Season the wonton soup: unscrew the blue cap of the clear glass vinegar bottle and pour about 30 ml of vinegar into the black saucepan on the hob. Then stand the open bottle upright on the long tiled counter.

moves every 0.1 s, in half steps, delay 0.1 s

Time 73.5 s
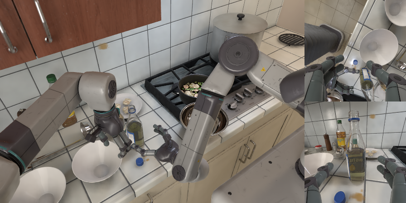C541 R488670391429512569570500572101t500441646i512558646m488558646e555583392 L461644362500600500416500555051t500534645i512467647m488467647e432581273

R546440462e517454491
R534448472
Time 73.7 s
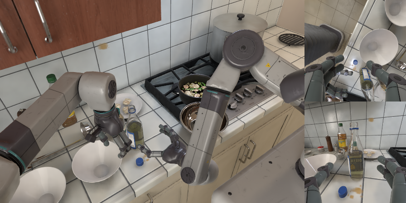C541 R491666388429512569570500572101t500441646i512558646m488558646e557578391 L461644362500600499416500555051t500534645i512467647m488467647e432581273

R525462478
R514480486
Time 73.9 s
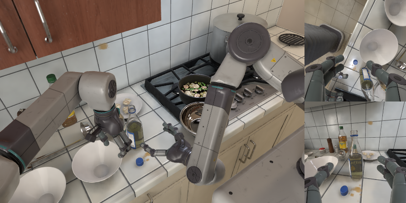C541 R494662386429511569570500572101t500441646i512558646m488558646e559575390 L461644362500600499416500555051t500534645i512467647m488467647e432580273

hold
hold
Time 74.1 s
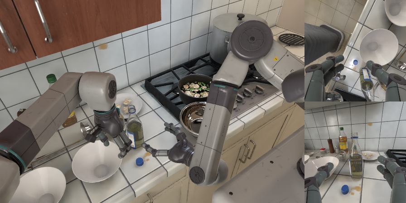C541 R494661385429511569570500572101t500441646i512558646m488558646e559574390 L461644362500600499416500555051t500534645i512467647m488467647e432580273

hold
hold
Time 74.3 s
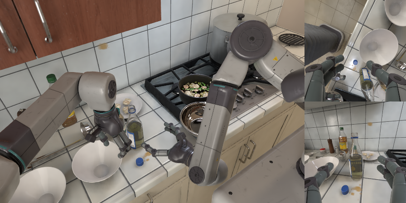C541 R494661385429511569570500572101t500441646i512558646m488558646e559574390 L461644362500600499416500555051t500534645i512467647m488467647e432580273

hold
hold
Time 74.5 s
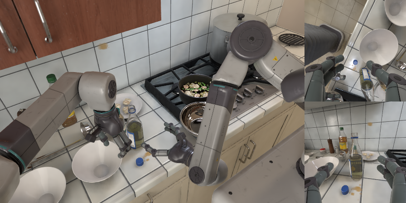C541 R494661385429511569570500572101t500441646i512558646m488558646e559574390 L461644362500600499416500555051t500534645i512467647m488467647e432580273

hold
hold
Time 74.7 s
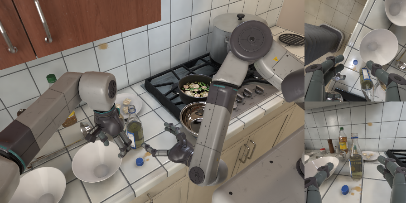C541 R494661385429511569570500572101t500441646i512558646m488558646e559574390 L461644362500600500416500555051t500534645i512467647m488467647e432580273

hold
hold
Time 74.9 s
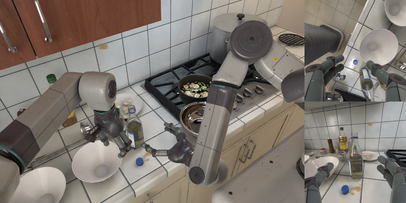C541 R494661385429511569570500572101t500441646i512558646m488558646e559575390 L461644362500600500416500555051t500534645i512467647m488467647e432580273

hold
hold
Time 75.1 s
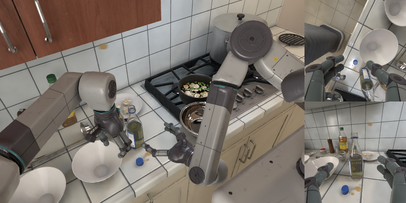C541 R494661385429511569570500572101t500441646i512558646m488558646e559575390 L461644362500600499416500555051t500534645i512467647m488467647e432580273

hold
hold
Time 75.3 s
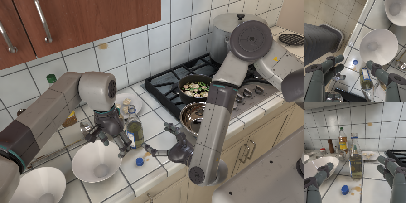C541 R494661385429511569570500572101t500441646i512558646m488558646e559575390 L461644362500600499416500555051t500534645i512467647m488467647e432580273

hold
hold
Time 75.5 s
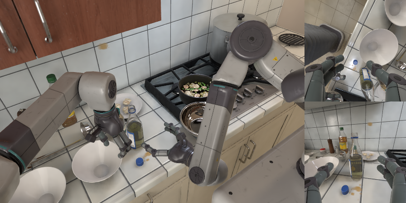C541 R494661385429511569570500572101t500441646i512558646m488558646e559575390 L461644362500600499416500555051t500534645i512467647m488467647e432580273

done
